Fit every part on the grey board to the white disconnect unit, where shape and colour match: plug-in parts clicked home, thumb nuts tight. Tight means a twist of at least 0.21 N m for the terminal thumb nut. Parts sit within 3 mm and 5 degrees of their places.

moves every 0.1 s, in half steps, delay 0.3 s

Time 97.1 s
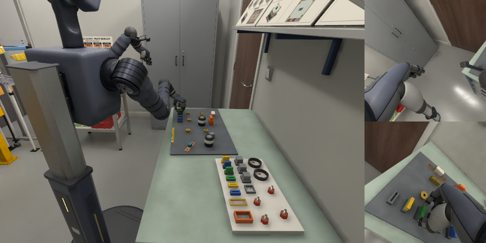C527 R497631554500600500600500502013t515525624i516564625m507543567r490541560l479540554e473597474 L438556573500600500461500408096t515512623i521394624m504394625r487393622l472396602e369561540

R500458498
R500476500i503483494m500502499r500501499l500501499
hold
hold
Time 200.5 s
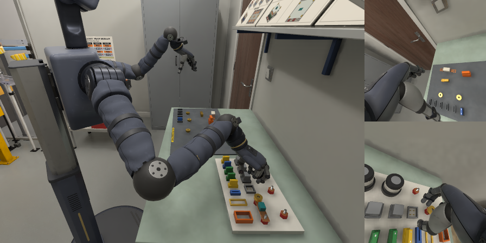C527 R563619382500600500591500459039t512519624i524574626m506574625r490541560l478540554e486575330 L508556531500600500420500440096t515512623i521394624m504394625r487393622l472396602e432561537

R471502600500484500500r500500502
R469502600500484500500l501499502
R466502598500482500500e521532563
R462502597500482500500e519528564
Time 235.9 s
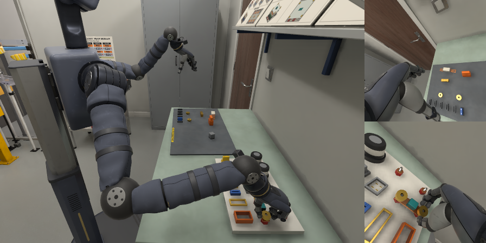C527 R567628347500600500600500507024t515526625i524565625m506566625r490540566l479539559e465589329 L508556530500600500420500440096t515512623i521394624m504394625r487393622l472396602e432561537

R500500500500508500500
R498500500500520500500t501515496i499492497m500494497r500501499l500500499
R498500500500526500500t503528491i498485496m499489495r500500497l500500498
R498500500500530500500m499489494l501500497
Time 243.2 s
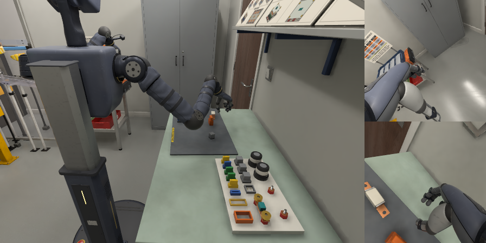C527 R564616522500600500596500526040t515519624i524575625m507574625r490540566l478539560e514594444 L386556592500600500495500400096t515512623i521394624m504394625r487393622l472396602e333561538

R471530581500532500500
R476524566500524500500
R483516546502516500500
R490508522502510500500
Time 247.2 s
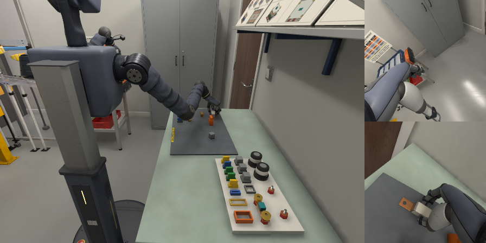C527 R555634550500600501600500490021t515528624i523564625m506564625r490541558l479541552e505599475 L386556592500600500495500400096t515512623i521394624m504394625r487393622l472396602e333561538

R498432500
R500448500
R500472500
hold
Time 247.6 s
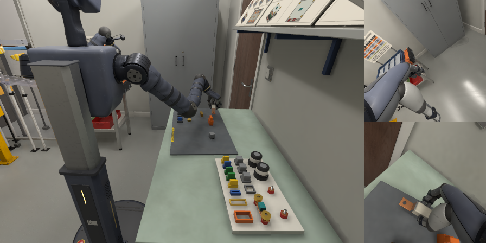C527 R555621550500600501600500490021t515528624i523564625m506564625r490541557l478542551e508595477 L386556592500600500495500400096t515512623i521394624m504394625r487393622l472396602e333561538

hold
hold
B500500494
B500500483
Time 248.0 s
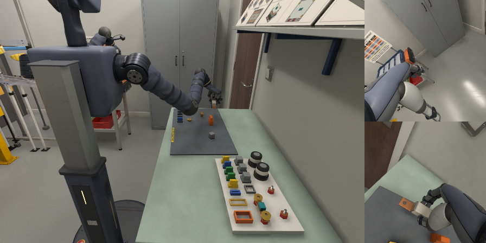C527 R555614550500600500600500490021t515528624i523564625m506564625r490542556l478542551e510593478 L386557592500600500495500400096t515512623i521394624m504394625r487393622l472396602e333561538

B500500469
R503500495 B500500458
L505498497 B500500448
R503500495 B500500440
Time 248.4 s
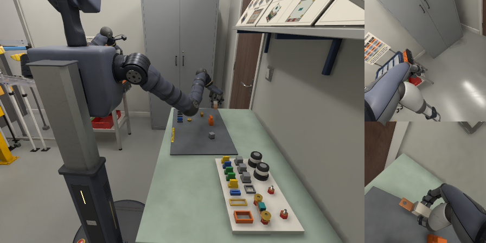C527 R558614544500600500599500487021t515528624i523564625m506564625r490542556l478542551e511593476 L391557593500600500491500400096t515512623i521394624m504394625r487393622l472396602e335561539

L502500498 B500500433
B500500428
R500498498 B500500425
B500500425
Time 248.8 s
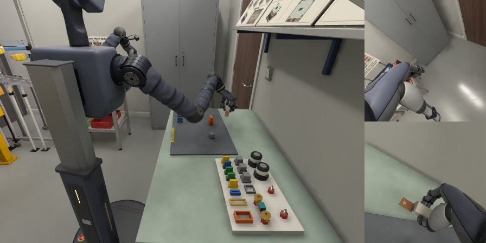C527 R574614515500600500596500471021t515528624i523564625m506564625r490542556l478542551e515593457 L417557591500600500475500403096t515512623i521394624m504394625r487393622l472396602e351561547

L500498500 B500500426
B501500429
Rt500516495r500501500 B501500434
B500500441
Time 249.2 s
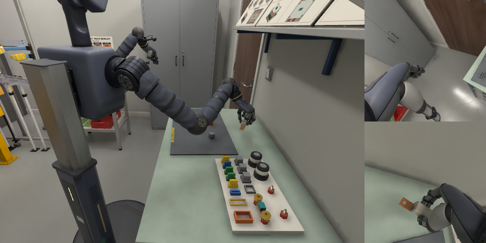C527 R587614472500600500586500450021t515528624i523564625m506564625r490542556l478542551e516593430 L452557582500600500454500411096t515512623i521394624m504394625r487393622l472396602e377561554

B500500450
R498496502 B500500460
L494500501 B500500472
R497498505498500500500 B500500484
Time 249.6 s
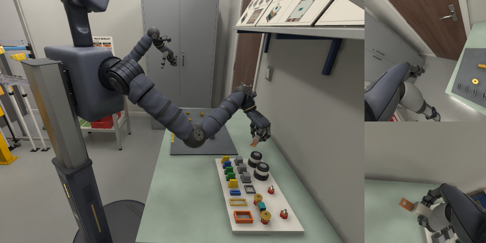C527 R590614435500600501575500434021t514528624i523564625m506564625r490543556l478542551e512593405 L479557568499600500437500422096t515512623i521394624m504394625r487393622l472396602e401561556

R497498507 L495500505
hold
hold
hold
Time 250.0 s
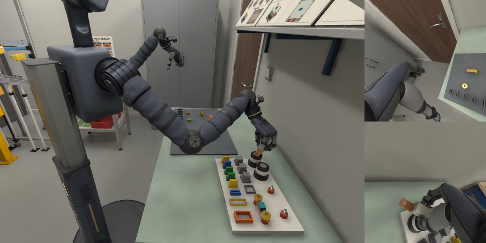C527 R589614420500600500570500429021t514528624i523564625m506564625r490543556l478542551e509593395 L488556562500600500432500427096t515512623i521394624m504394625r487393622l472396602e412561555

hold
hold
hold
R505484483500494500500
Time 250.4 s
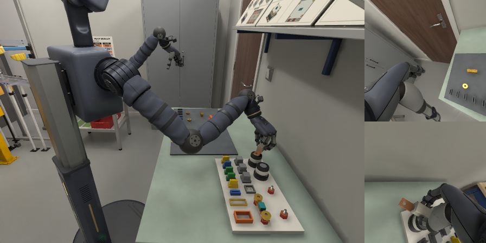C527 R589614421500600500570500429021t514528624i523564625m506564625r490543556l478542551e509593395 L488556562500600500432500427096t515512623i521394624m504394625r487393622l472396602e412561555

R513474461500484500500
R520484435500474500500
R524500414502468500500
R524506406502466500500
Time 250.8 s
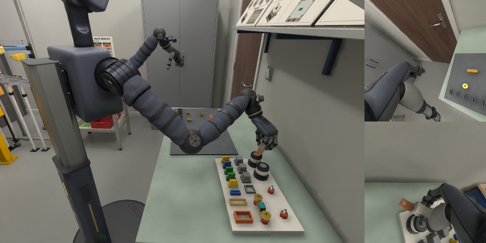C527 R590612419500600500573500431021t514528624i523564625m506564625r490543556l478542551e509592394 L488557563500600500432500427096t515512623i521394624m504394625r487393622l472396602e412561555

R518510407500464498500
R505512411500464498500
R491512414502464500500
R479512414502464500500
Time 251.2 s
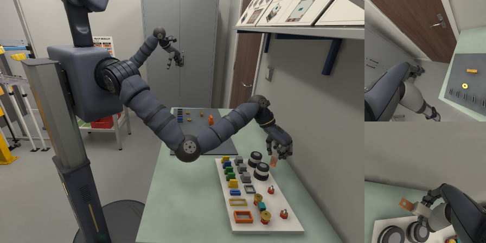C527 R595612400500600501587501451021t514528624i523564625m506564625r490543556l478542551e506589380 L488556562500600500432500427096t515512623i521394624m504394625r487393622l472396602e412561555

R467514415500464498500
R459516416500466498500
R456520423500468500500
R466524441500474500500
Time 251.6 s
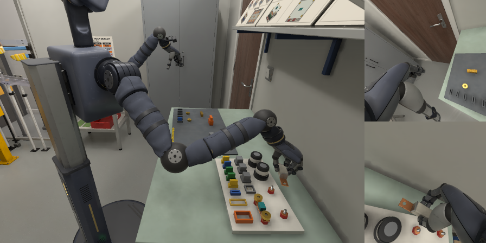C527 R593615381500600501597500477021t514528624i523564625m506564625r490543556l478542551e496589367 L488556562500600500432500427096t515512623i521394624m504394625r487393622l472396602e412561555

R478526462500482500500
R488518482
hold
hold
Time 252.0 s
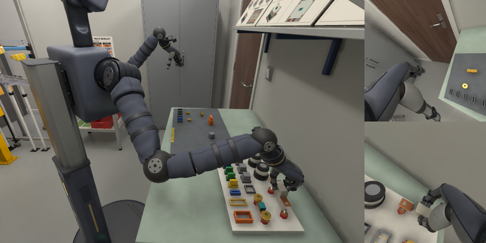C527 R584621365501600502600499500021t514528624i523564625m506564625r490543556l478542551e483591358 L488556562500600500432500427096t515512623i521394624m504394625r487393622l472396602e412561555

hold
hold
R502500500500502500500
R504502499500504500500
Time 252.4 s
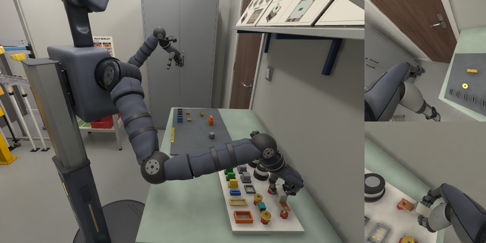C527 R584622365500600502600500500021t514528624i523564625m506564625r490543556l478542551e482591358 L488556562500600500432500427096t515512623i521394624m504394625r487393622l472396602e412561555

R502508500
R500512500
R500514500
R500514500
R498514500
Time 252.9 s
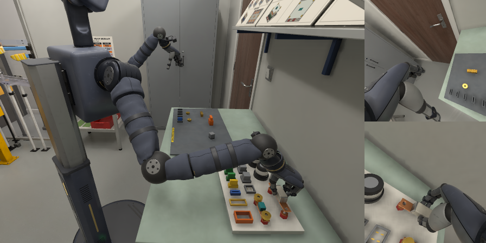C527 R585623365500600502600500499021t514528624i523564625m506564625r490543556l478542551e482592358 L488556562500600500432500427096t515512623i521394624m504394625r487393622l472396602e412561555

R498512500
R500506500t502517495m500493498
hold
hold
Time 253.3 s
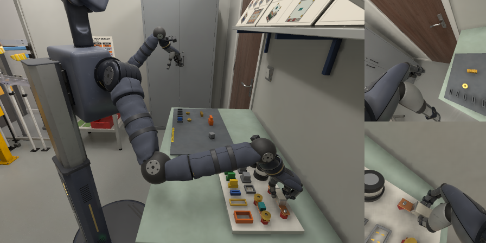C527 R585626365500600502600500499021t514528624i523564625m506564625r490543556l478542551e482593359 L488556562500600500432500427096t515512623i521394624m504394625r487393622l472396602e412561555

hold
Rt501508498i500496499m500496499
Rt499500500i500500501m499500500
R498498500t500499500i500502500m500502500
Rt500498500i500503500m500503500
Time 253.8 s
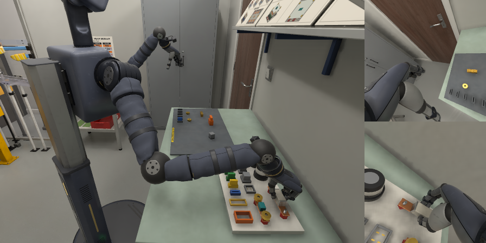C527 R585627365500600502600500499021t514528624i523564625m507564625r490543556l478542551e482593359 L488556562500600500432500427096t515512623i521394624m504394625r487393622l472396602e412561555

R500500500t500497500i500504500m500504500
Rt500492500i500508500m500508500r500499502l500499501
Rt501494500r500499504l501497503
Rl500499504
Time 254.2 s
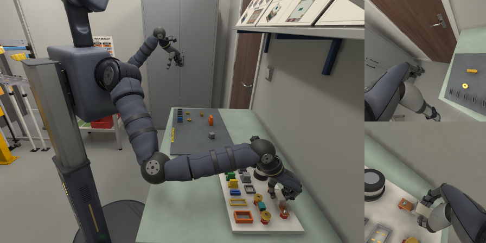C527 R584627365500600502600500499025t514526624i523566626m506566625r490543556l478542551e482593359 L488556562500600500432500427096t515512623i521394624m504394625r487393622l472396602e412561555

Ri500502500r500499506l500499503
Rr500499505l500499506e498482482
Rr500499505e495464464
Rr500500502e496456458
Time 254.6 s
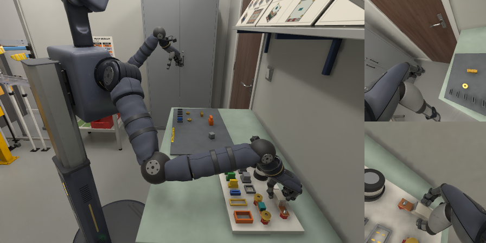C527 R585627365500600502600500499039t515519624i523573626m506574626r490542560l479540553e482593359 L488556562500600500432500427096t515512623i521394624m504394625r487393622l472396602e412561555

Rr500500502e499454462
Rr500500501e501450465
Re502448469
Re504460477
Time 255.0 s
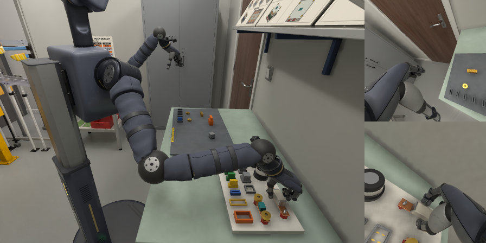C527 R585627365500600501600500499040t515519624i523574626m506574626r490540565l478539559e481586353 L488557562500600500432500427096t515512623i521394624m504394625r487393622l472396602e412561555

hold
hold
hold
hold
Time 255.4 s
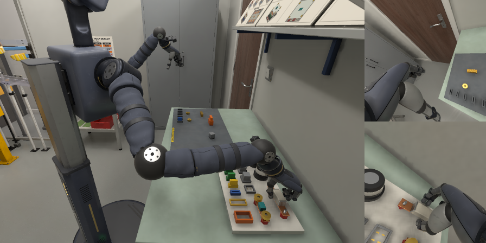C527 R585627365500600501600500499040t515519624i523574626m506574626r490540566l478539559e482576347 L488556562500600500432500427096t515512623i521394624m504394625r487393622l472396602e412561555

R497474505
R494446511500498500500
R484432534500494500500
R473434560500492500500
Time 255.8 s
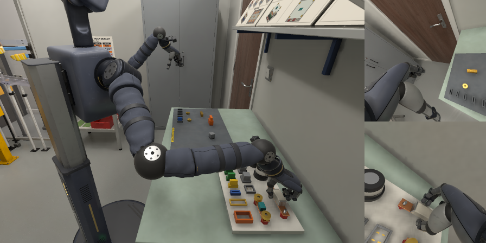C527 R584627365500600502600500499040t515519624i523574626m506574626r490540566l478539559e482576346 L488556562500600500432500427096t515512623i521394624m504394625r487393622l472396602e412561555

R465458580500490500500e495490493
R459484592500486502500
R456500598500486502500
R456506598500486500500
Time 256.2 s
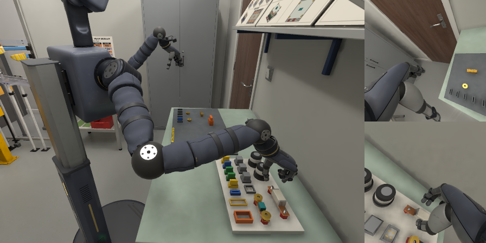C527 R580613374501600502600499503040t515519624i523574626m506574626r490540566l478539559e481574345 L488556562500600500432500427096t515512623i521394624m504394625r487393622l472396602e412561555

R458510598500486500500
R456510598500486502500e520494506
R456510598500486502500e526490507
R456510598500486500500e531492512
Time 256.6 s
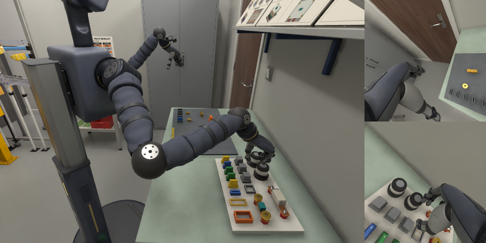C527 R571613396500600501599499514040t515519624i523574626m506574626r490540566l478539559e481574345 L488556562500600500432500427096t515512623i521394624m504394625r487393622l472396602e412561555

R458508598502486500500e536490517
R458508598502486500500e545484522
R456510598500486500500
R456510598500486502500
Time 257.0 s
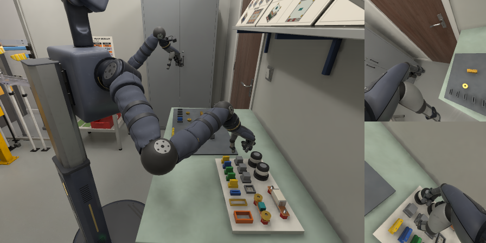C527 R561615418500600501597500524040t515519624i523574626m506574626r490540566l478539559e486573347 L488556562500600500432500427096t515512623i521394624m504394625r487393622l472396602e412561555

R458508596500486502500
R459508592502486500500
R459508594502486500500
R456510598502486500500
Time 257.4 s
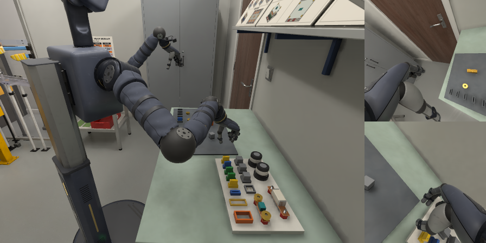C527 R552617439499600500594500534040t515519624i523574626m506574626r490540566l478539559e498568353 L488556562500600500432500427096t515512623i521394624m504394625r487393622l472396602e412561555

R457510600500486500500
R456508598500486500500
R457508600500486500500
R456510598500486500500
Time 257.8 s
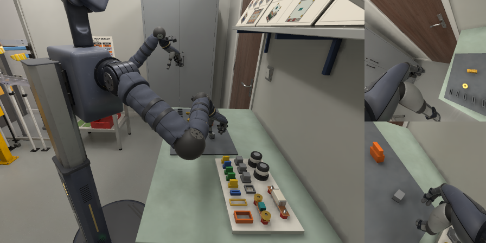C527 R543620460500600501590500544040t515519624i523574626m506574626r490540566l478539559e506576367 L488556562500600500432500427096t515512623i521394624m504394625r487393622l472396602e412561555

R456510598500486500500
R456508596500486500500
R456508596502486500500
R456510598502486500500
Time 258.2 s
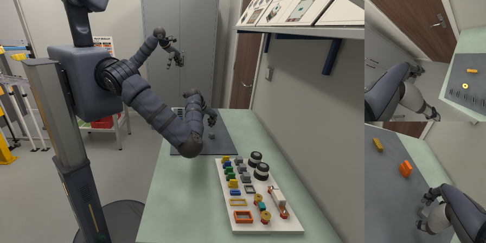C527 R532622485500600500584500554040t515519624i523574626m506574626r490540566l478539559e507593393 L488556562500600500432500427096t515512623i521394624m504394625r487393622l472396602e412561555

R456510598500486500500
R456510596500486500500
R457512594502486500500
R461516589502488500500
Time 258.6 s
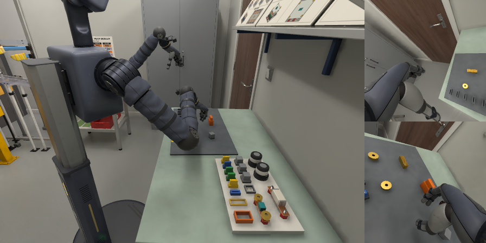C527 R523624504500600500578500562040t515519624i523574626m506574626r490540566l478539559e506598408 L488556562500600500432500427096t515512623i521394624m504394625r487393622l472396602e412561555

R469520569500490500500e485498558
R479524547500494500500e489498535
R489516525502496500500
hold
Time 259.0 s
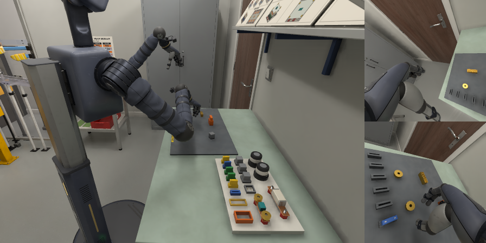C527 R514627524500600500572501569040t515519624i523574626m506574626r490540566l478539559e502600427 L488556562500600500432500427096t515512623i521394624m504394625r487393622l472396602e412561555

hold
hold
hold
hold
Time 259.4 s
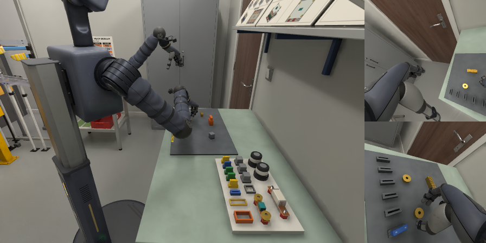C527 R512630529500600500570500571040t515519624i523574626m506574626r490540566l478539559e500600432 L488556562500600500432500427096t515512623i521394624m504394625r487393622l472396602e411561555

R500512498500504500500
R500522498500508500500
R498526498500506500500
R500522500
R500514500
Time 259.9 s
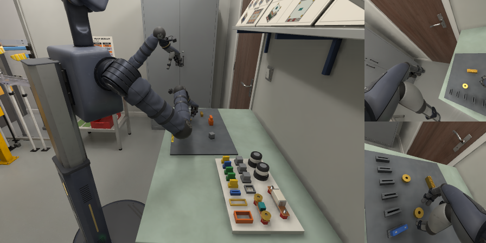C527 R512631528500600500571500570040t515519624i523574626m506574626r490540566l478539559e500600432 L488556562500600500432500427096t515512623i521394624m504394625r487393622l472396602e411561555

hold
hold
hold
Rt500505500i500494500m500495500
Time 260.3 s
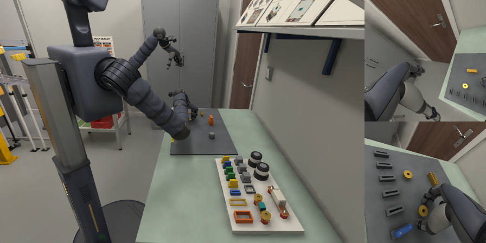C527 R512635528500600500573500568040t515519624i523574626m506574626r490540566l478539559e498602432 L488556562500600500432500427096t515512623i521394624m504394625r487393622l472396602e411561555

hold
Ri500493500m500495500
Rt500504500i500493500m500494500
Rt500504500i500493500m500494500
Rt500504500i500493499m500494499
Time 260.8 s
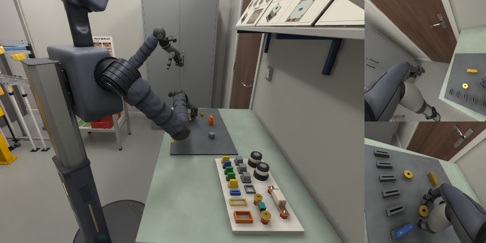C527 R512635528500600500573500568031t515523624i523569626m506570626r490540566l478539559e498602432 L488556562500600500432500427096t515512623i521394624m504394625r487393622l472396602e411561555

Rt500504500i500497499m500494499
Rt500499500i500499499m500495500
Rt500502499i500498499m500501500
Rt501507498i499496499m500499499r500500499
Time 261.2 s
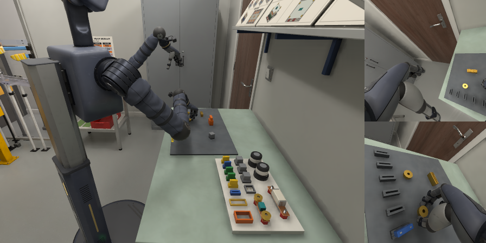C527 R512635528500600500573500568022t515525625i524562626m506563625r490540566l478539559e498602432 L488556562500600500432500427096t515512623i521394624m504394625r487393622l472396602e411561555

Rt501512498i499494499m500498498r500500497l501500498
Rt501511498m500496498
Rr500500497l501501497
R500488500t501510498i499493498r500500497
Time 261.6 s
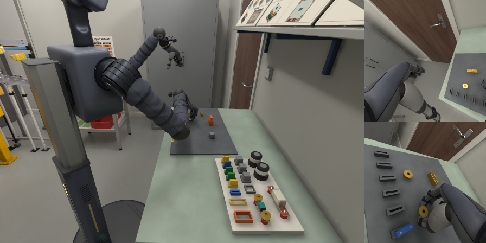C527 R512635528500600500573500568021t515526624i524562625m506562625r490540566l478539559e498602432 L488556562500600500432500427096t515512623i521394624m504394625r487393622l472396602e411561555

R500468500m499496499r500500497l501500498
R500454500t501511498r500500497l500500498
R500454500r500500497l500500498
R500466500t502511497l500500498
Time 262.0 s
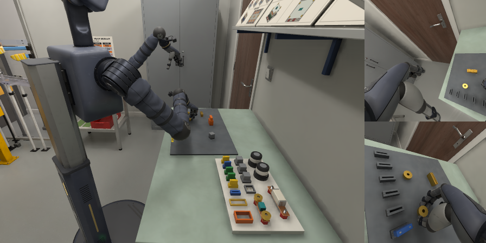C527 R512633528500600500573500568020t515527624i524562626m507562625r490540562l479540556e498602432 L488556562500600500432500427096t515512623i521394624m504394625r487393622l472396602e411561555

Rm500496498r500501497l500501498
hold
hold
Ri499492498r499501499l500501499
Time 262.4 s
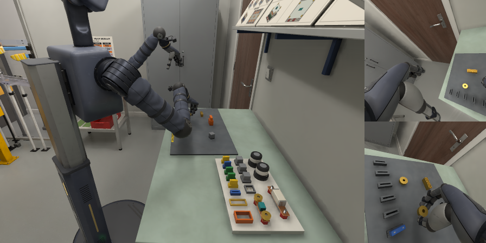C527 R512625528500600500573500568020t514527624i524562626m506562625r490540559l479540553e500600434 L488556562500600500432500427096t515512623i521394624m504394625r487393622l472396602e411561555

R508496488500502500500
R520494467500506500500
R536494444500510500500r500501499l500501499
R550494425500512500500e525496432
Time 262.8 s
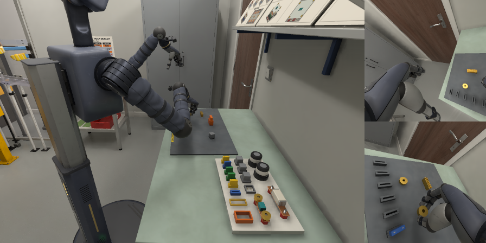C527 R512625528500600500573500568019t515527624i524562626m506561625r490542557l478541552e500600434 L488556562500600500432500427096t515512623i521394624m504394625r487393622l472396602e411561555

R556492413500512500500
R557490409500512500500
R556490411500514500500
R556490411500514500500
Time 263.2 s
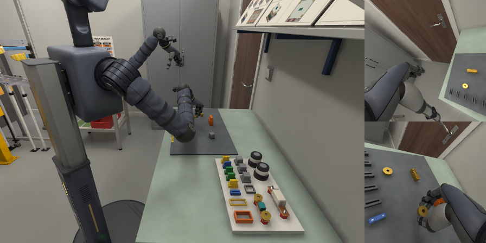C527 R521624515500600500578500563019t515527624i525562626m506561624r490542556l478542551e504599424 L488557562500600500432500427096t515512623i521394624m504394625r487393622l472396602e411561555

R556492410498512500500
R554492410498512500500
R554490410500514500500e510464418
R553490408500514500500
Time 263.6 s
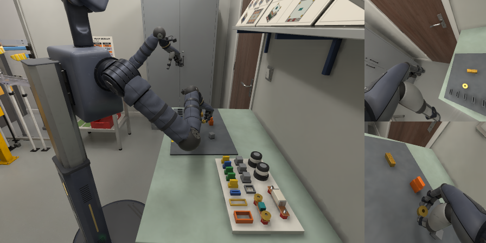C527 R535622492500600500584500554019t515527624i525562626m506561624r490543556l478542551e508596401 L488556562500600500432500427096t515512623i521394624m504394625r487393622l472396602e412561555

R551490408500514500500
R551490408500514500500
R551490408498514500500
R549490407498514500500
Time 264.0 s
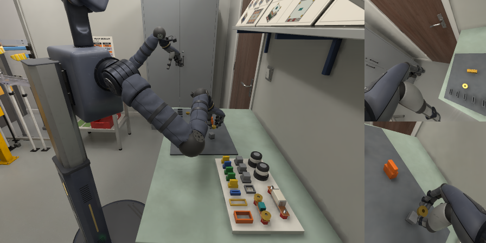C527 R546620475500600500589500546019t515527624i525562626m506561624r490543556l478542551e509589387 L488556562500600500432500427096t515512623i521394624m504394625r487393622l472396602e412561555

R546492405500514500500
R546492403500514500500
R544490404500514500500i498492497m500497499r500501500
R543488406500512500500
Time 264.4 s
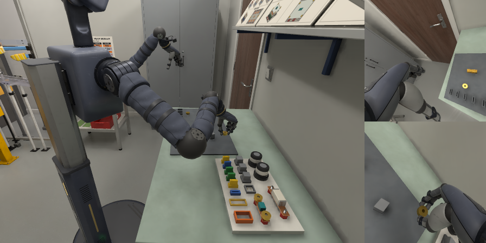C527 R557618454500600500593500536019t515527624i525562626m506561624r490543556l478542551e508578371 L488556562500600500432500427096t515512623i521394624m504394625r487393622l472396602e412561555

R541490406498512500500
R538490403498514500500
R535492399500514500500
R531492398500514500500
